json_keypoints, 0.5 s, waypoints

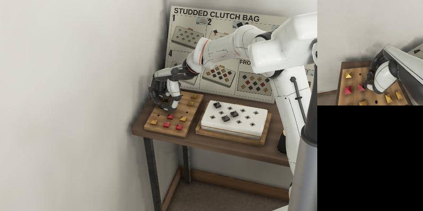R 707 174 3, -15 31 -94, 94 34 -4, 4, tips 25 47 154, 25 84 157, 9 61 100, -14 57 89, -30 57 80. Camera -431 504 1026, 73 -21 -65, -34 -94 -9
{"arm": {"points": [724.8, 137.1, 115.7, 695.4, 170.3, 3.5, 718.1, 178.5, 2.5], "thumb": [24.6, 47.4, 154.4], "index": [25.2, 84.2, 157.0], "middle": [9.3, 61.5, 99.5], "ring": [-13.9, 57.3, 88.5], "little": [-29.9, 56.7, 79.7]}}

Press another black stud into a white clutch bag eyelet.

{"arm": {"points": [723.1, 134.0, 154.0, 690.1, 162.2, 41.7, 707.3, 172.3, 41.0], "thumb": [24.5, 50.6, 153.5], "index": [25.4, 80.2, 155.6], "middle": [9.3, 62.6, 92.5], "ring": [-14.8, 58.9, 81.8], "little": [-30.3, 58.7, 73.8]}}
